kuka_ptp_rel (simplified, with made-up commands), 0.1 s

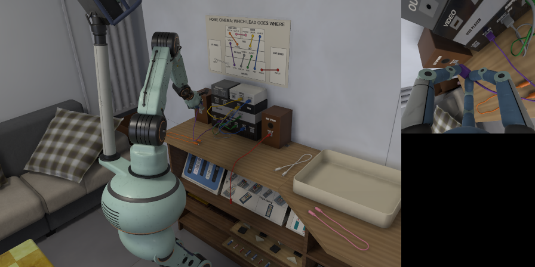R joints -32 34 107 46 -18 141, 564 316 181, 69 22 -69, -65 -23 -72, 13, tips 0 -23 144, 7 6 137, -8 7 137. Torso joints 277. Base. Camera -691 -986 923, 62 64 -45, 69 -72 -7

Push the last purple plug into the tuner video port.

PTP_REL {A1 -0.19, A2 0.67, A3 -0.77, A4 3.08, A5 -2.73, A6 -0.32}
GRIP(0.6)
